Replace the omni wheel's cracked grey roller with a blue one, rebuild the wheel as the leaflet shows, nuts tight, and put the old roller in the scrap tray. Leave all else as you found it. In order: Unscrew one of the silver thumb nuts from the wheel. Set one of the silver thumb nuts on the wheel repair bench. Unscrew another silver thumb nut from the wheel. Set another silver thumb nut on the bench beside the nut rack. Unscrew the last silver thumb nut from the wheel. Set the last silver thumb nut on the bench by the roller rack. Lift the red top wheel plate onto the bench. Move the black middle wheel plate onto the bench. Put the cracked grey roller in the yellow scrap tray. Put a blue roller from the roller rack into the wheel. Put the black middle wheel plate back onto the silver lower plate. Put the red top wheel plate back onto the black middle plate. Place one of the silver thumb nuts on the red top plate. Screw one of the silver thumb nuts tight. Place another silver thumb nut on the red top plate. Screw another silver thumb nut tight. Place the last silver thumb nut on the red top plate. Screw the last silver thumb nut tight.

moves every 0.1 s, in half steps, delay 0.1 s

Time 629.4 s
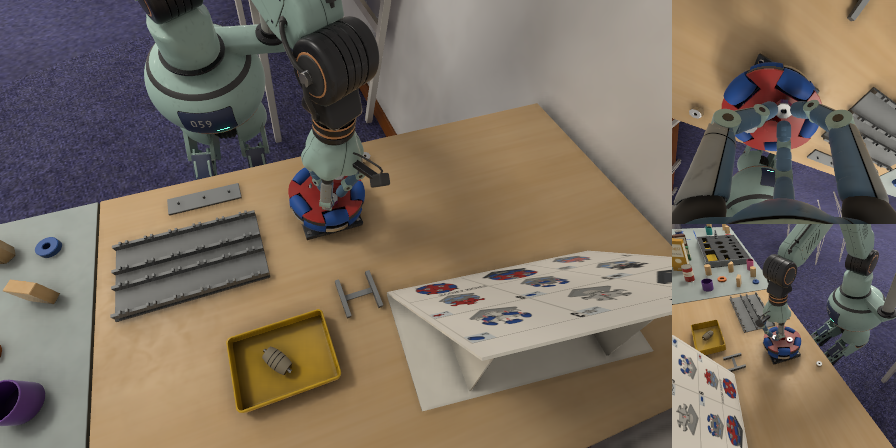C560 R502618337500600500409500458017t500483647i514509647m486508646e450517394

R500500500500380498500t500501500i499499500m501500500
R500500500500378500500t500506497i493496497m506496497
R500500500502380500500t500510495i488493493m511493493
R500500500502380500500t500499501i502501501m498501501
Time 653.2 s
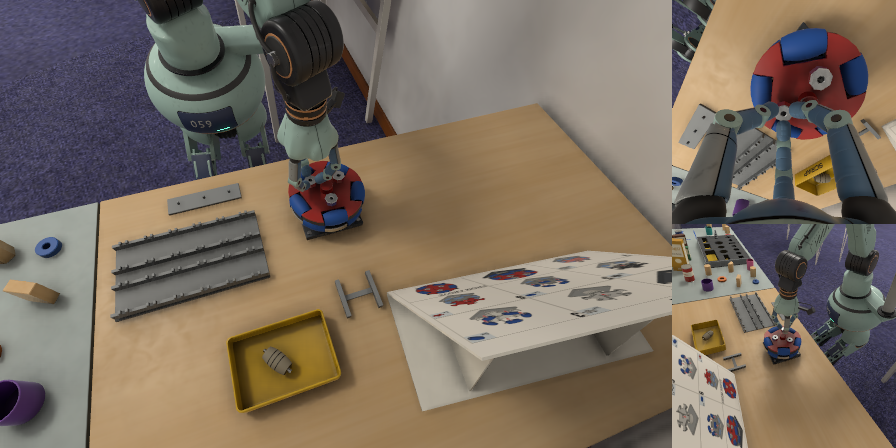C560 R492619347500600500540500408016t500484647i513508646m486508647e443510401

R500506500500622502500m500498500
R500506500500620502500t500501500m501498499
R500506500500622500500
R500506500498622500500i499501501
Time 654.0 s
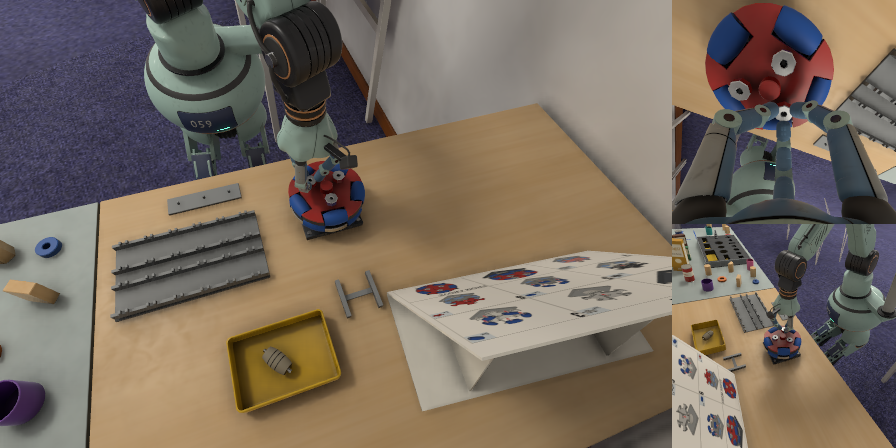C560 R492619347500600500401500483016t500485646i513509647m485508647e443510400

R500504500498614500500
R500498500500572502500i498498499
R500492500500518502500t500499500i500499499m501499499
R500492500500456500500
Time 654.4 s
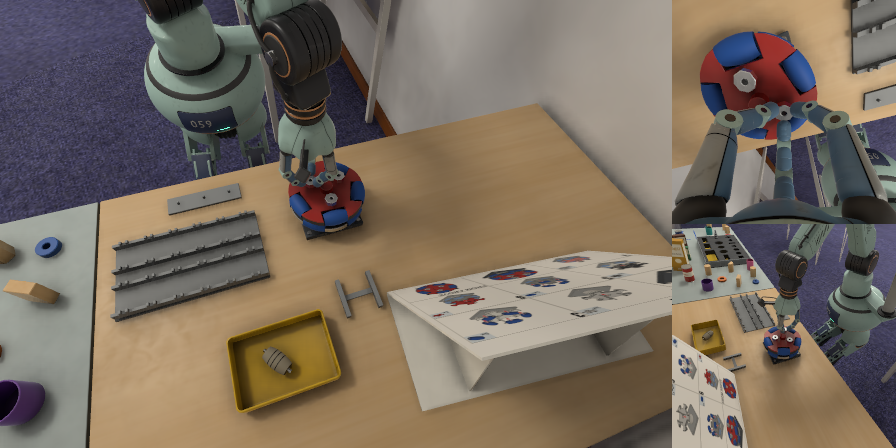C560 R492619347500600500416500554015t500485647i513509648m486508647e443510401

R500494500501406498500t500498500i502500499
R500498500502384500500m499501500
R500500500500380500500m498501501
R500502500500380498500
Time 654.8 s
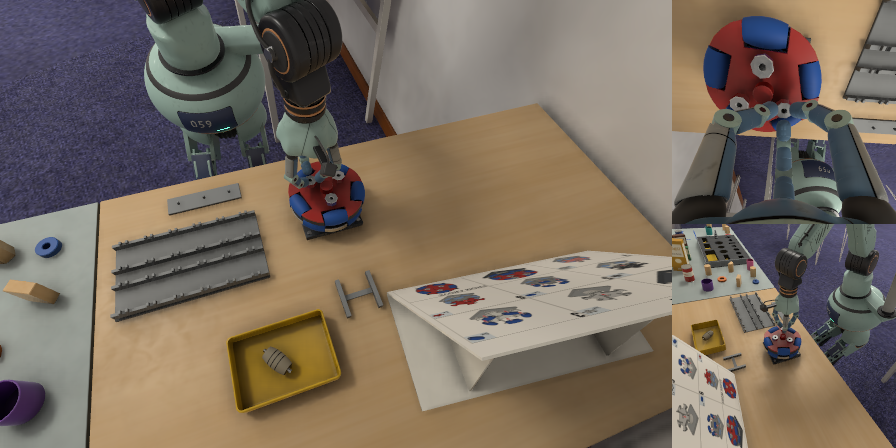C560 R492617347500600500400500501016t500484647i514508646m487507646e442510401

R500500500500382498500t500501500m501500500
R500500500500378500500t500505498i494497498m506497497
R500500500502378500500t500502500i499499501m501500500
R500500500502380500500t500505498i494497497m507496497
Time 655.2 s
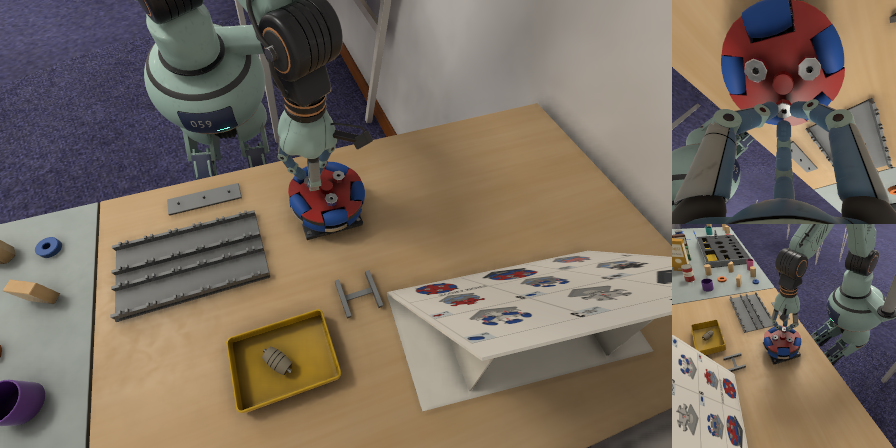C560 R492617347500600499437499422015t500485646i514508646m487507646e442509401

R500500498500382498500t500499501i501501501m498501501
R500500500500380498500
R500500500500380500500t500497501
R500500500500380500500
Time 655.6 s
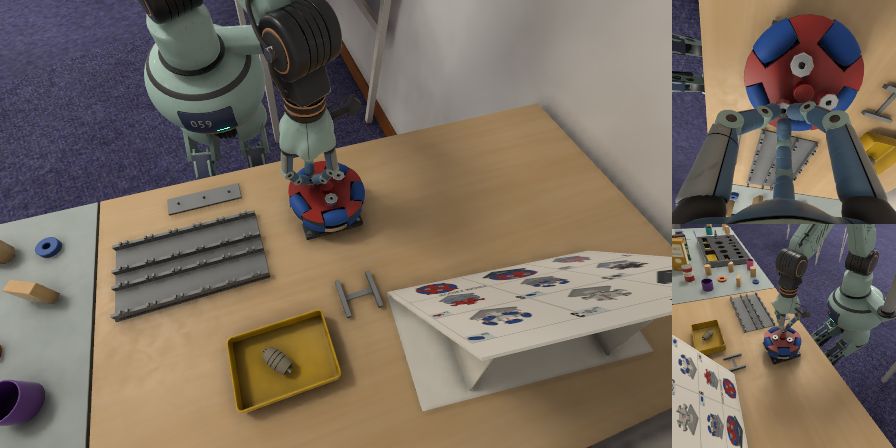C560 R492617347500600500522499402011t500486646i511507646m489506646e442509401

R500500500502378500500
R500500500502378500500
R500500500500378500500
R500500500500378500500
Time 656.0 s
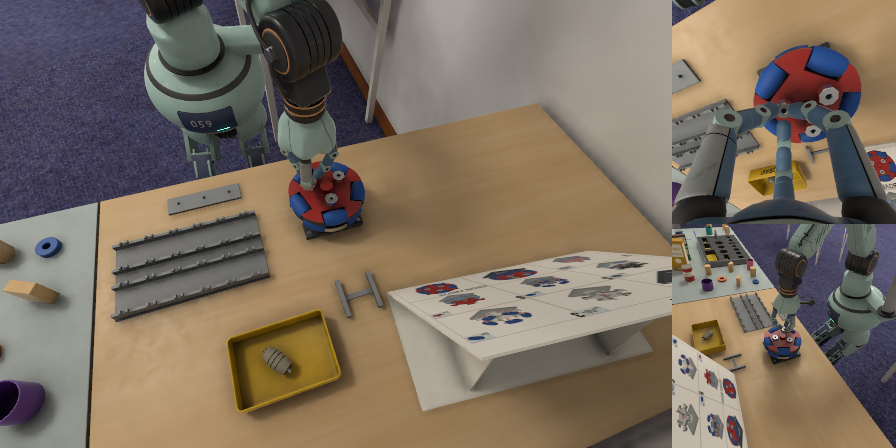C560 R492617347500600500590500456014t500485647i512507646m487507646e442510401

R500500500500378500500
R500500500500378498500
R500500500500380498500
R500500500500380500500
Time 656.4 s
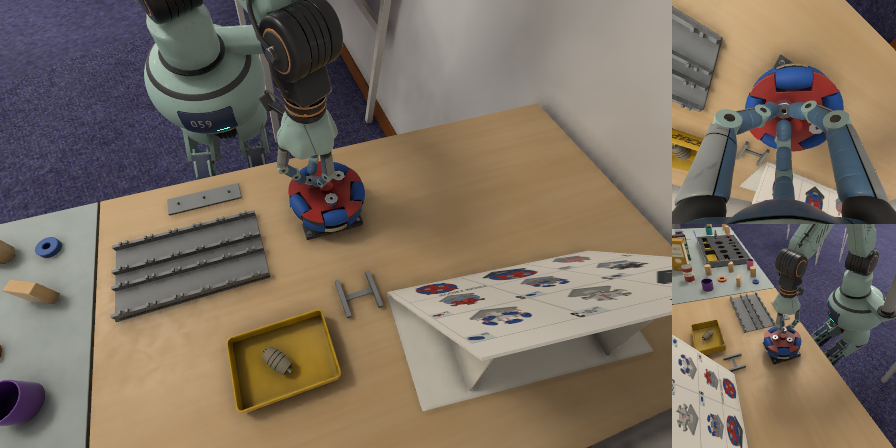C560 R492617347500600500590500544014t500485647i512507646m487507646e442509401

R500502500500380500500
R500500500500380500500
R500500500500382500500
R500500500502380500500
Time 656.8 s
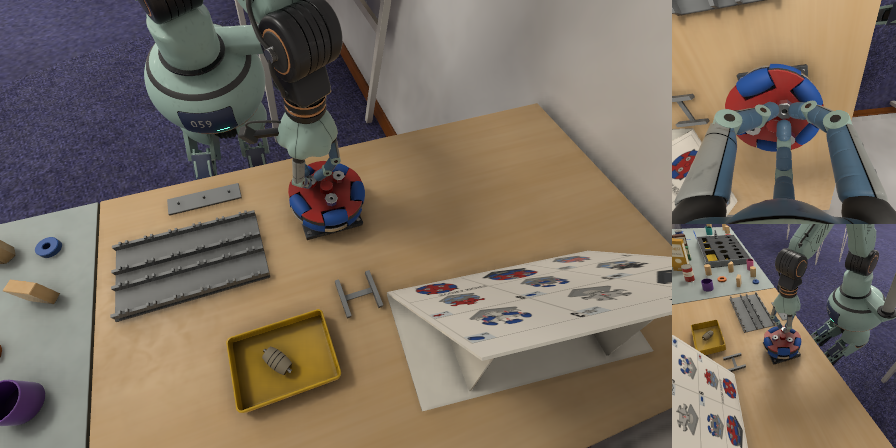C560 R492618347500600500522500598014t500485647i512507646m487507646e442509401

R500500500502388500500
R500500500500430498500
R500500500500474498500
R500500500500496500500
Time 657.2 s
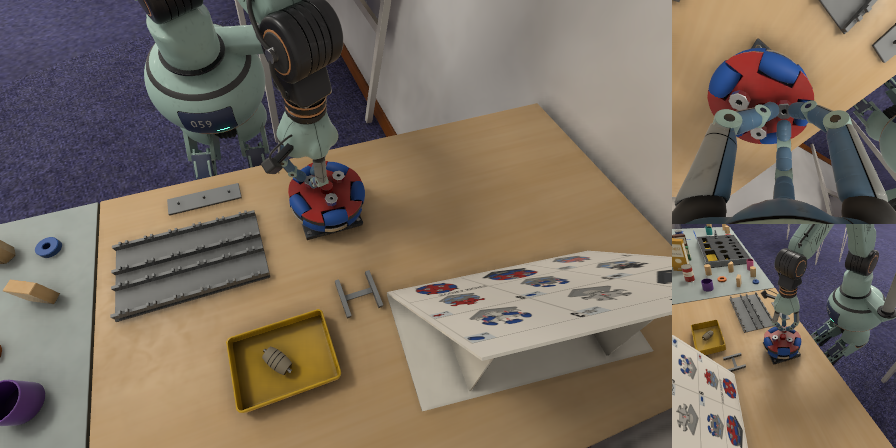C560 R492618347500600500450500587014t500485647i512507646m487507646e442510401

R500500500
hold
R500508500
R500514500500508500500
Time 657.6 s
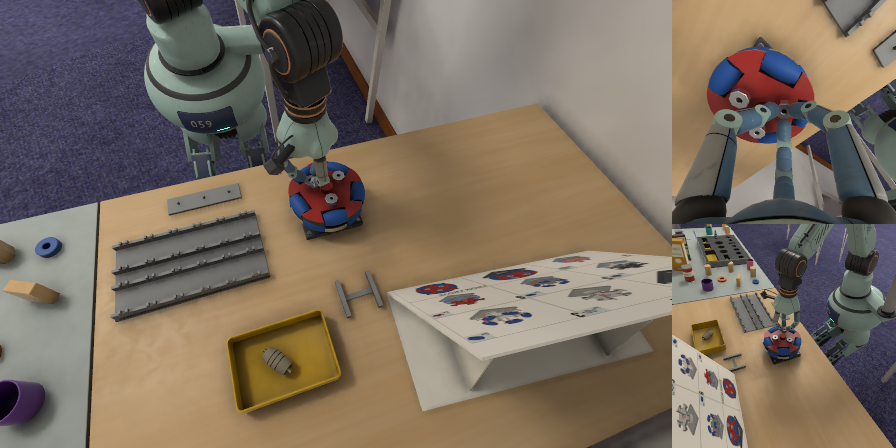C560 R492618347500600500448500586014t500485647i512507646m487507646e442510401

R500512500500550500500
R500508500500596500500
R500508500500618502500i501501501
R500508500500622502500
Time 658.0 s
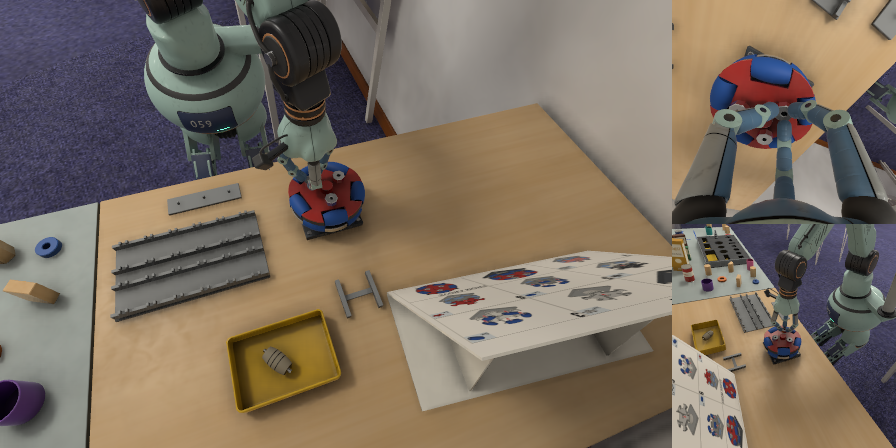C560 R492619347500600500492500600014t500485647i513507646m487508646e443510400

R500506500499622502500t500501500m499499501
R500506500498624500500
R500508500500622500500i501502502
R500508500500620500500
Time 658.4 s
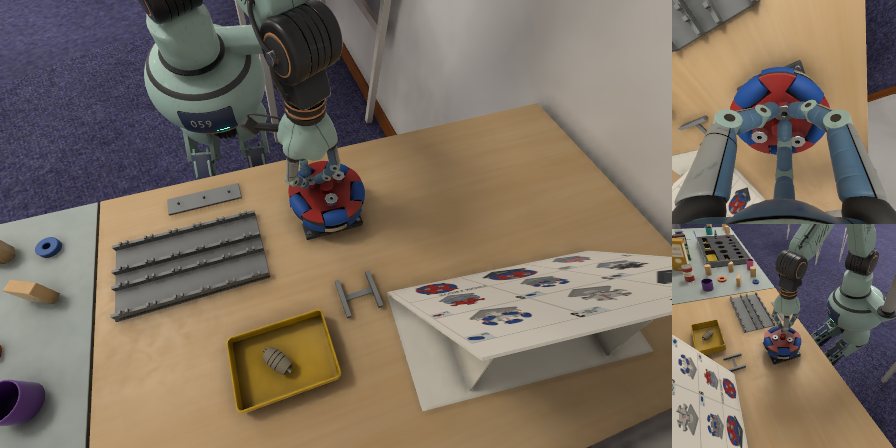C560 R492619347500600500566500575014t500485647i513506646m487508646e443510401

R502508500500622502500i501503502
R500508500500622502500
R500508498500622502500
R500508498500622500500
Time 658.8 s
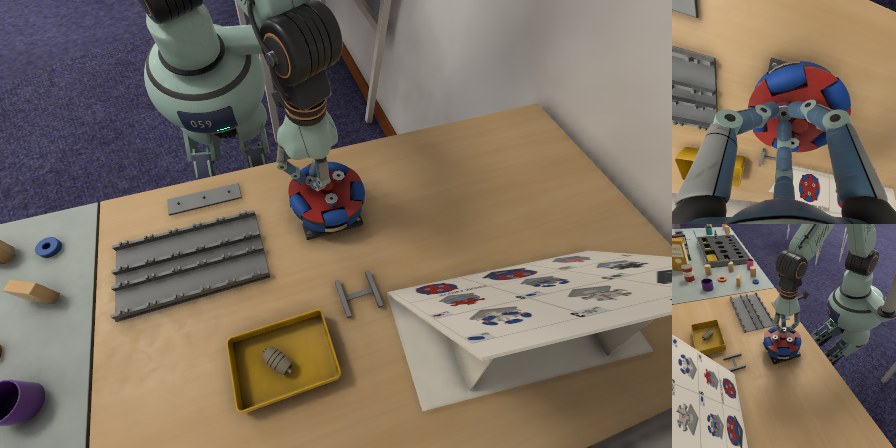C560 R492619347500600500600500496014t500485647i513506646m487508647e443510401

R500508500500622500500i501504502m500498500
R500508500500624502500
R500508498500620502500
R500506500500622502500
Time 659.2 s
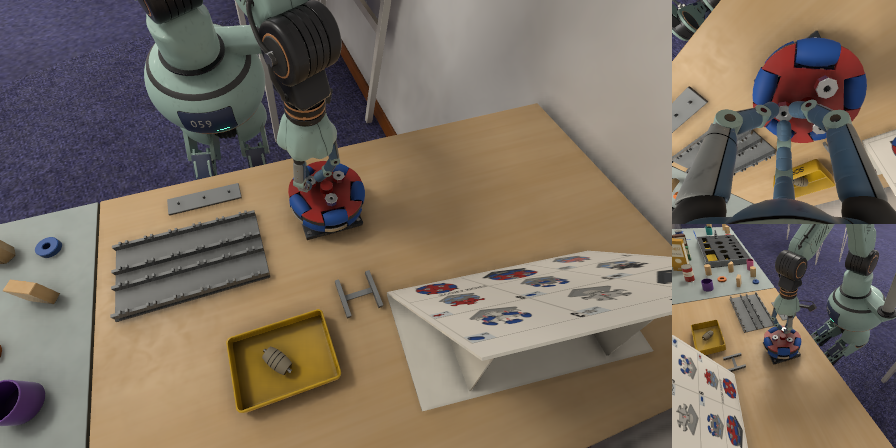C560 R492619347500600500559500419016t500485647i514508647m486508647e443510400

R500506500500622502500i499501500
R500506500499622502500
R500506500498624500500i499499499
R500506500500622500500m501498500
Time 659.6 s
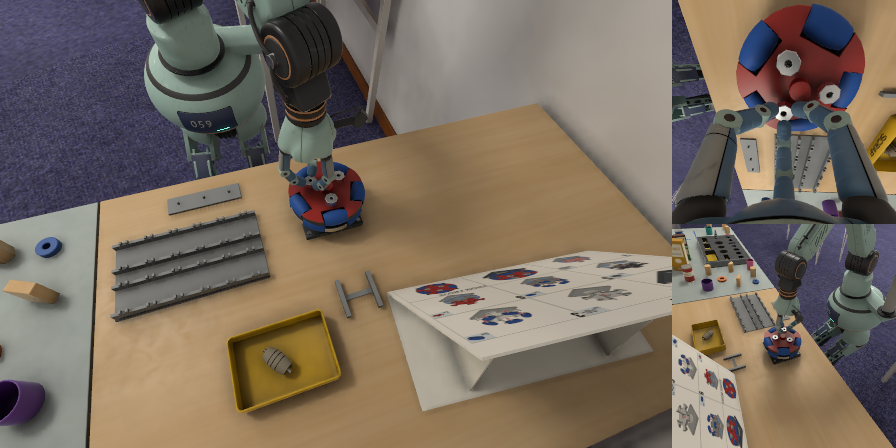C560 R492619347500600500473500404017t500484647i514510648m487508647e443510400

R500506500500622500500t500502499i498498498
R500506500500620502500i498498498
R500506500499622502500i498497498m501498499
R500506500498622500500
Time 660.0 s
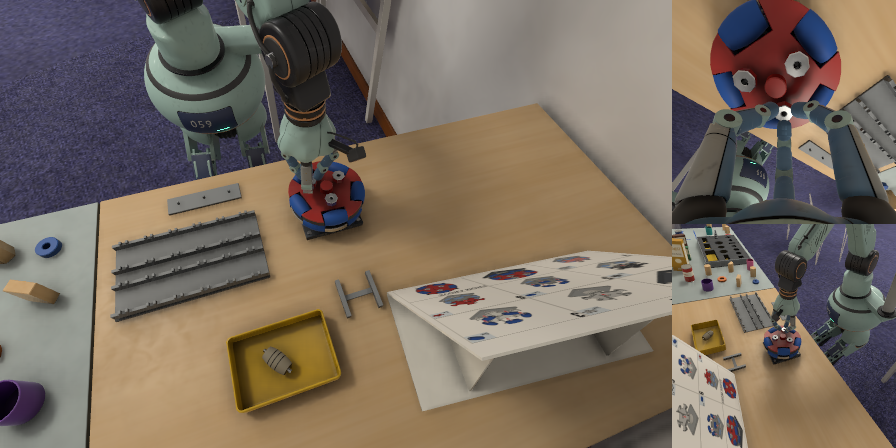C560 R492619347500600500408500461016t500485647i514510647m487508647e443510400

R500504500498622500500i498497499
R500504498500614500500t500502500m500497499
R500498498500574502500
R500490500500520502500t500500499i500498500m499498500
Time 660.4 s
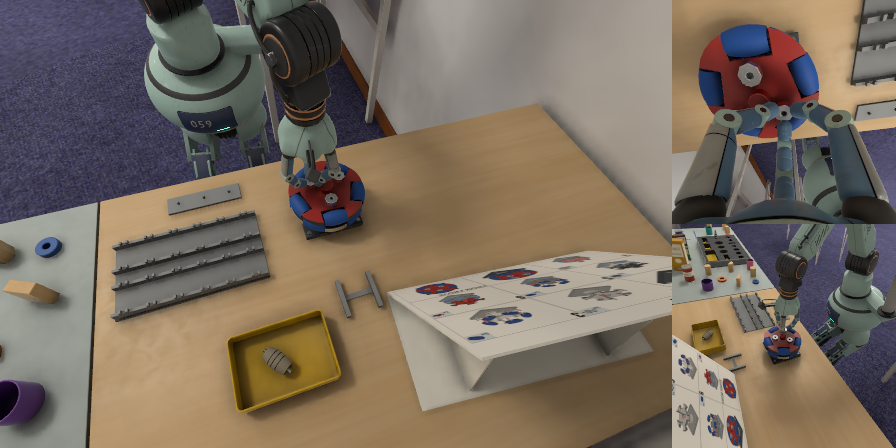C560 R492619347500600500411500546016t500485647i514509647m487508647e443510401

R500492500500456500500t500500499i500499499
R500496500500406498500t500498500i502501500m499501500
R500498500500382498500m499502500
R500500500500380500500
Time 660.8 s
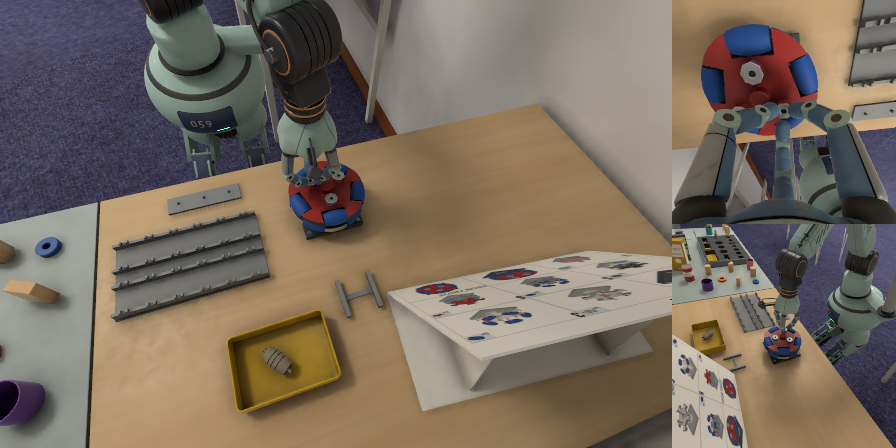C560 R492618347500600500401500512016t500484646i514507646m486507646e442509401

R500500500500380500500
R500500500502380500500m501500500
R500500500502378500500t500504498i494497497m506497497
R500500500500378500500t500501500i500501500m501500500
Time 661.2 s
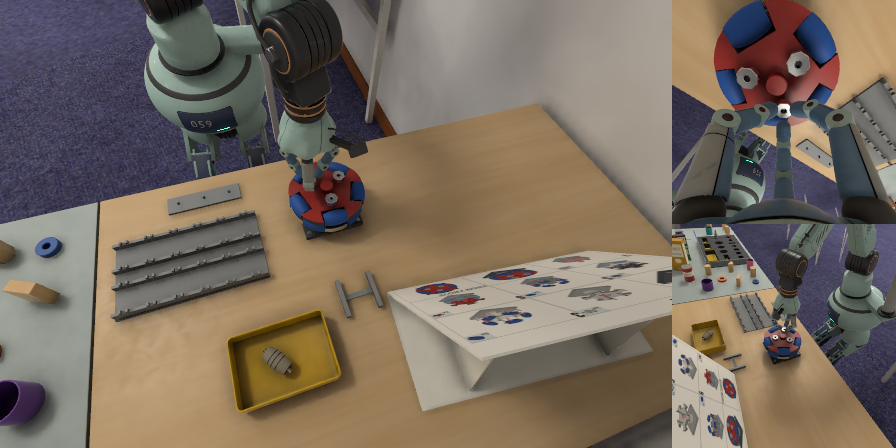C560 R492618347500600500421500439017t500484646i515508646m485508646e442509401

R500500500500380498500t500506498i493497497m507496497
R500500500501380498500t500510495i488493493m512493493
R500500500502380500500t500498501i502501501m498501501
R500500500500380500500t500495503i505503504
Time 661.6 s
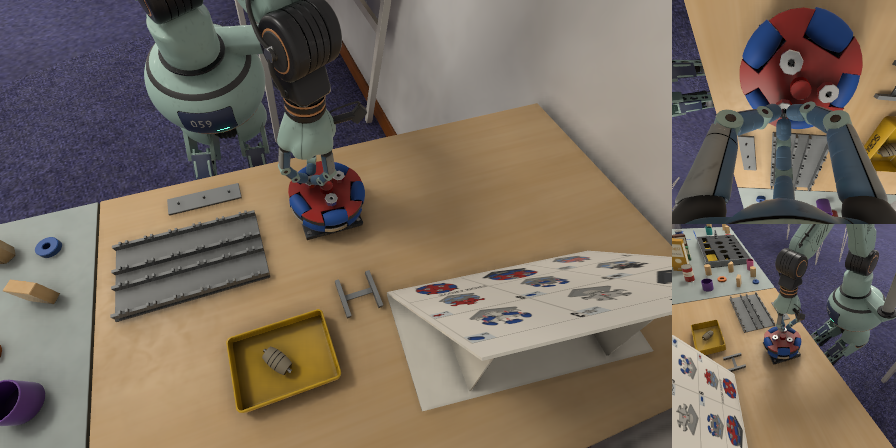C560 R492618347500600500500500400003t500490644i508505643m493504643e442509401

R500500500500380500500m494504504
R500500500500380500500
R500502500502378500500
R500500500502380500500
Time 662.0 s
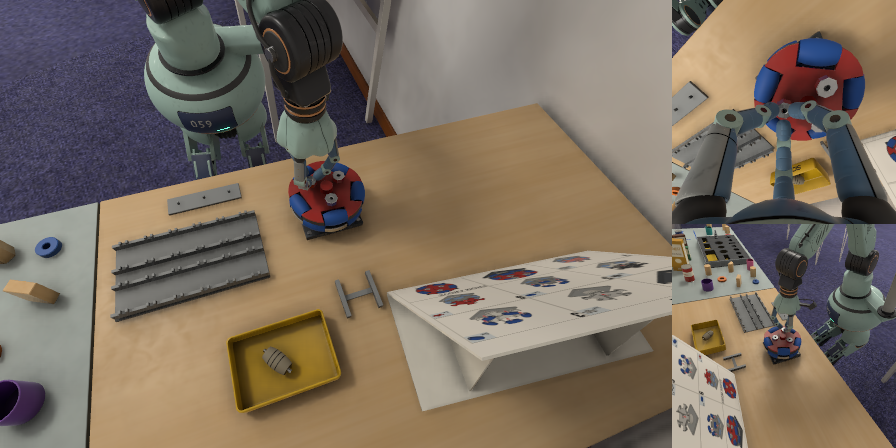C560 R492618347500600500578500437014t500485647i513507647m487507646e442509401

R500500500500382498500
R500500500500378498500
R500500500500380500500
R500500500500380500500
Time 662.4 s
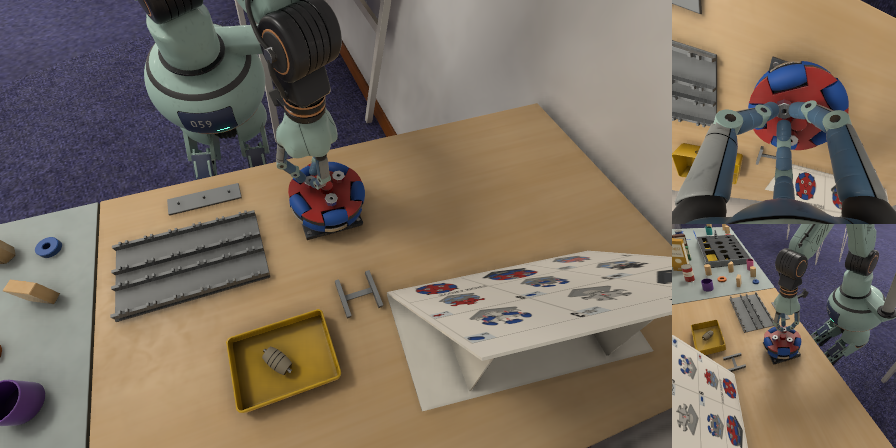C560 R492618347500600500598500522014t500485647i513508647m487507647e442509401

R500500500500380500500
R500500500500380500500
R500500500502378500500
R500500500502378500500
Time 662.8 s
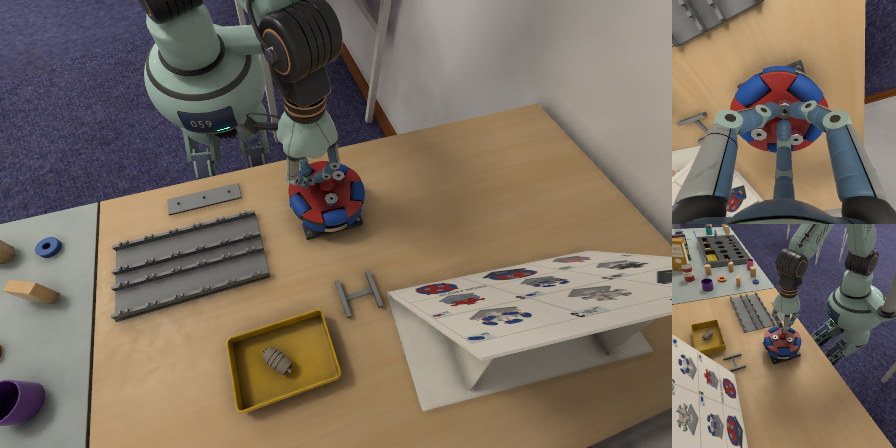C560 R492618347500600500533500594014t500485647i513508647m487507647e442510401

R500500500500380498500
R500500500500388498500
R500500500500428500500
R500500500500474500500
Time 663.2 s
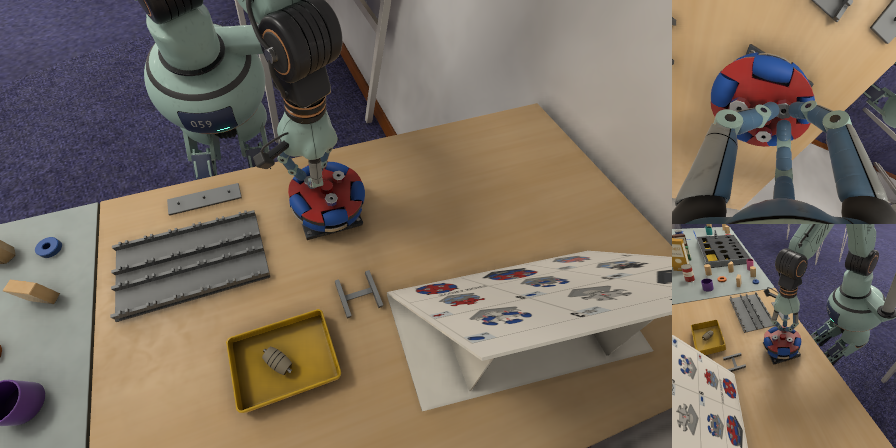C560 R492618347500600500459500591014t500485647i513508647m487507647e442509401

hold
hold
R500508500
R500516500500510500500
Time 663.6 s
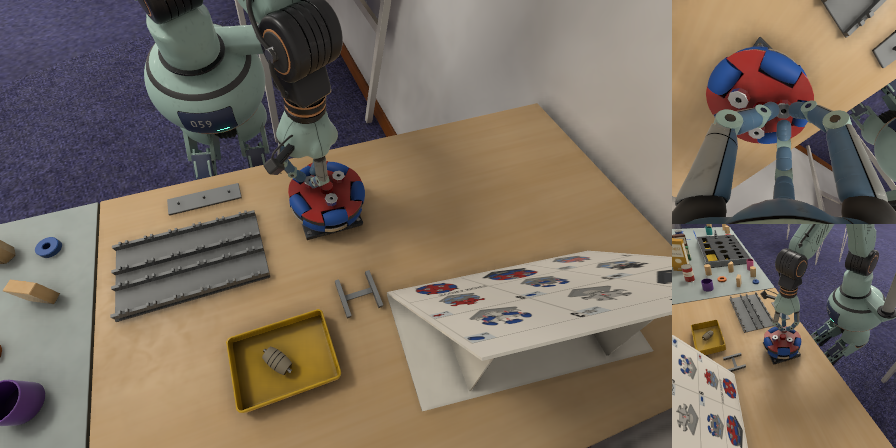C560 R492618347500600500448500586014t500485647i513508647m487507647e442509401

R500512498500550500500
R500506500500594500500
R500506500500618502500
R500506500500622502500
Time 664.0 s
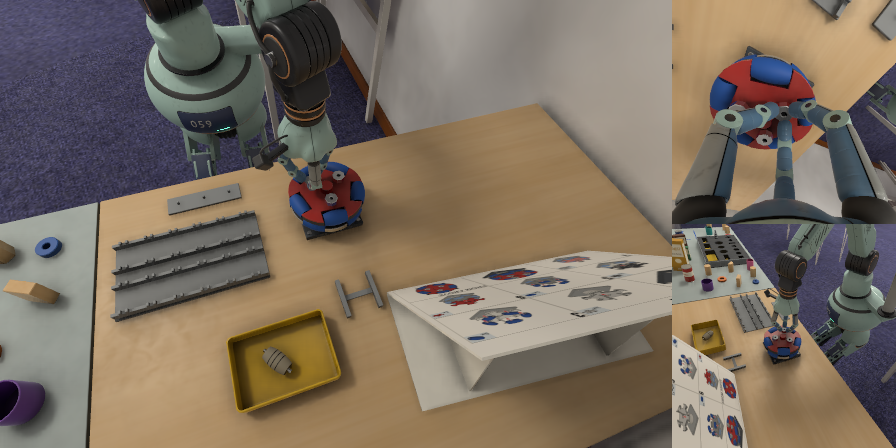C560 R492619347500600500493500600015t500485647i513507647m487509647e443510400

R502506500500622500500i500501500
R500506500500622500500
R500506500500620502500m499498500
R500506500500620502500t500501499
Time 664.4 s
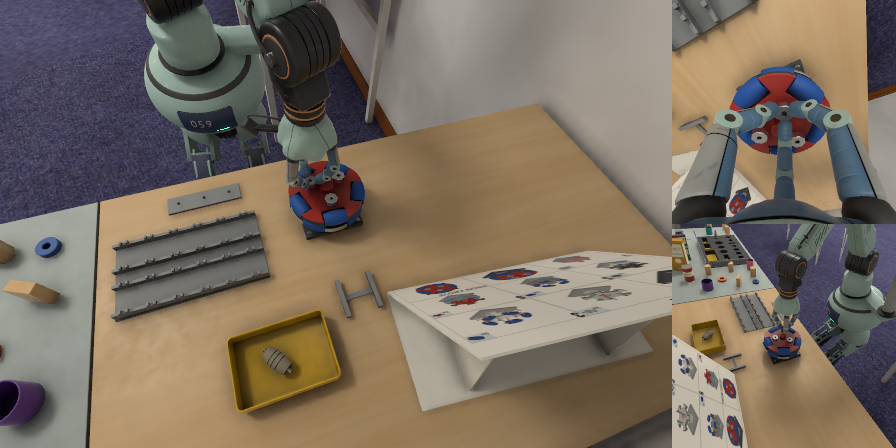C560 R492619347501600500566500575015t500485647i514507647m487509647e443510400

R500506500500622502500i499501500
R500506498500624502500m500497500
R500506498499622502500
R500506498498624500500i499502500
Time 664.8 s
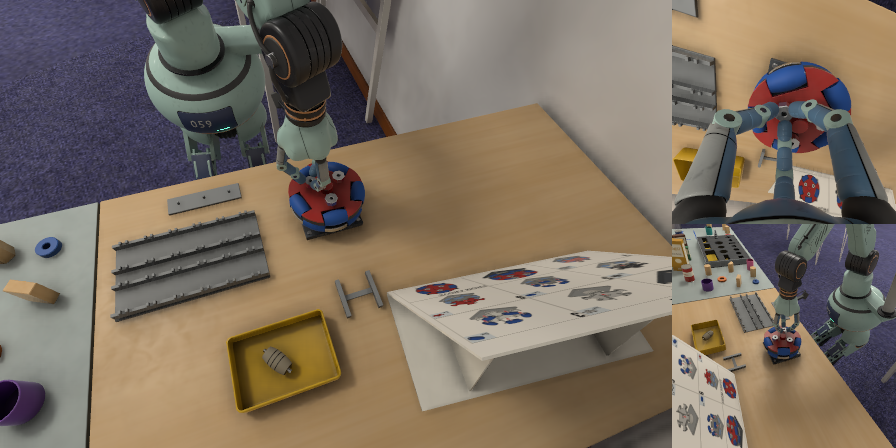C560 R492619347500600500599500485015t500485646i514507646m487508647e443510400

R500506500500622500500i498502500
R500506500500620500500m499497500
R500506498500622502500
R500506500500624502500
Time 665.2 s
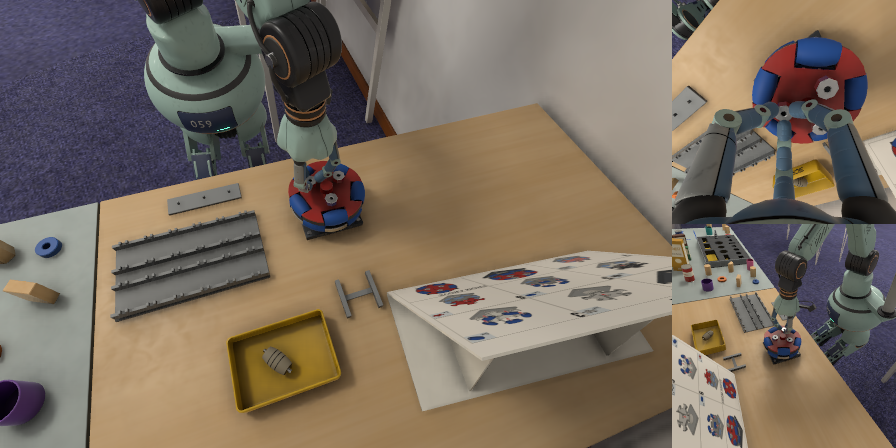C560 R492619347500600500550500413015t500484646i514507646m487508647e443510400

R500506500500622500500
R498506500500622500500t500502500
R498506500500622502500
R500504500500622502500m500498500
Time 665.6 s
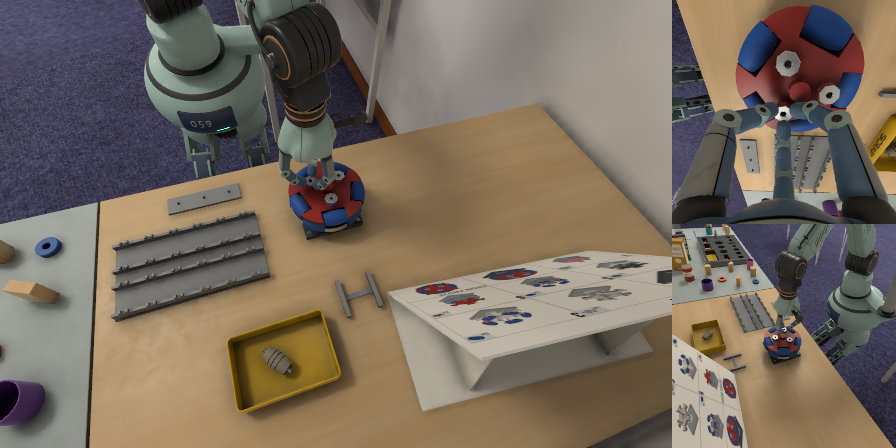C560 R492619347500600500473500404015t500484647i513509647m486507647e443510400

R500504500500624502500i498500500
R500506500498622500500t500502499i498499500m501498499
R500506500498620500500
R500506500500620502500
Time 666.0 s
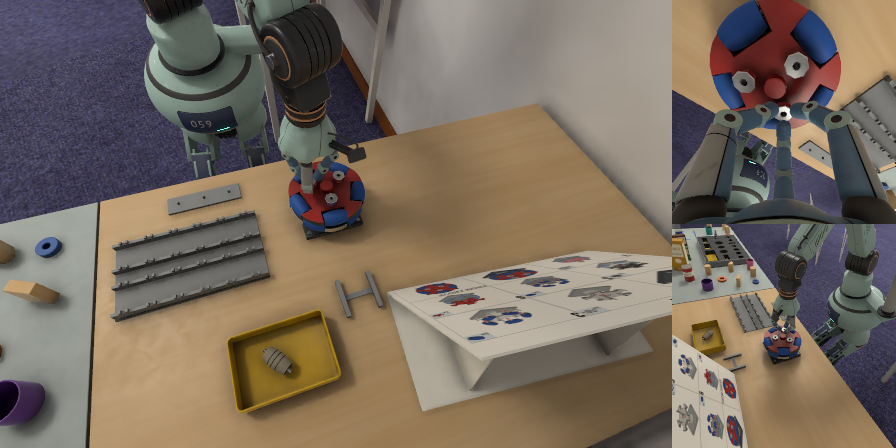C560 R492619347500600500404500472015t500485647i513509647m486508647e443510400

R500506500500622502500t500502499
R500504500500614500500i499498500
R500496500500572500500
R500490500500518500500t500500499i501499500m500498500
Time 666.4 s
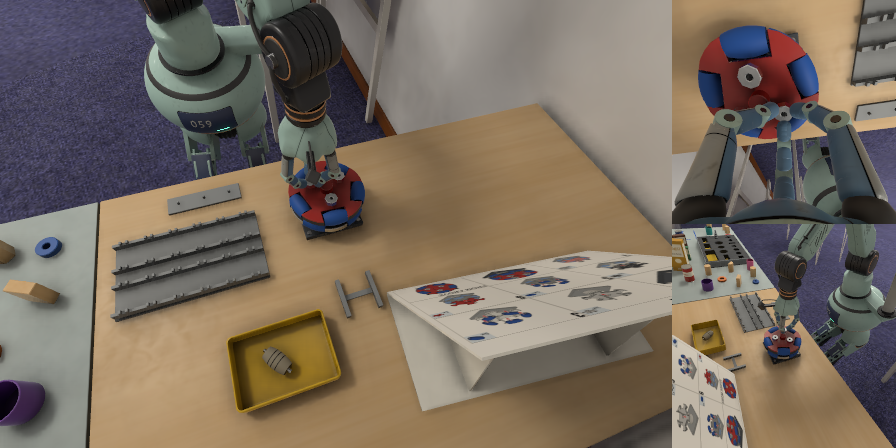C560 R492619347500600500411500546015t500485646i513509647m486508647e443510400

R502492500500456500500i501500499
R500496500500406500500t500498500m499501500
R500500500500384500500t500498501m499502500
R500500500500380500500i501501500
